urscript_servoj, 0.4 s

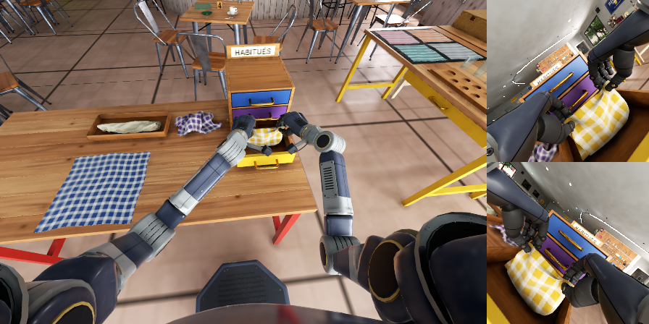R joints 31 21 -23 89 44 -47 -36, 623 -212 142, 50 18 -84, 79 29 54, 0, tips 18 46 121, 22 60 126, 3 60 125, -13 54 121, -27 55 109. L joints -3 35 -45 77 -16 -42 42, 622 -87 144, 51 -18 -84, -79 29 -54, 0, tips 18 -46 122, 22 -60 126, 4 -57 125, -13 -51 122, -28 -53 110. Torso joints 591. Base. Head -6 54. Camera 106 -8 662, 58 -6 -81, -10 -100 0
servoj([0.5488, 0.3717, -0.4019, 1.5475, 0.7755, -0.8206, -0.6364]) # right
rq_move(255) # right
set_thumb([0.018, 0.046, 0.121]) # right
set_index([0.022, 0.060, 0.126]) # right
set_middle([0.003, 0.060, 0.125]) # right
set_ring([-0.013, 0.054, 0.121]) # right
set_little([-0.027, 0.055, 0.109]) # right
servoj([-0.0441, 0.6086, -0.7875, 1.3459, -0.2770, -0.7363, 0.7404]) # left
rq_move(255) # left
set_thumb([0.018, -0.046, 0.122]) # left
set_index([0.022, -0.060, 0.126]) # left
set_middle([0.004, -0.057, 0.125]) # left
set_ring([-0.013, -0.051, 0.122]) # left
set_little([-0.028, -0.053, 0.110]) # left
set_torso([0.591])
set_base([0.000, 0.000, 0.0000])
set_head([-0.0979, 0.9493])

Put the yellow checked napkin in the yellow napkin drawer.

servoj([0.5665, 0.3187, -0.4028, 1.5724, 0.7694, -0.8284, -0.6663]) # right
rq_move(253) # right
set_thumb([0.018, 0.061, 0.114]) # right
set_index([0.021, 0.046, 0.120]) # right
set_middle([0.004, 0.053, 0.122]) # right
servoj([-0.0423, 0.5634, -0.7933, 1.3668, -0.2977, -0.7457, 0.7437]) # left
set_thumb([0.018, -0.064, 0.113]) # left
set_index([0.020, -0.043, 0.120]) # left
set_middle([0.004, -0.050, 0.122]) # left
set_base([0.000, 0.000, -0.0002])
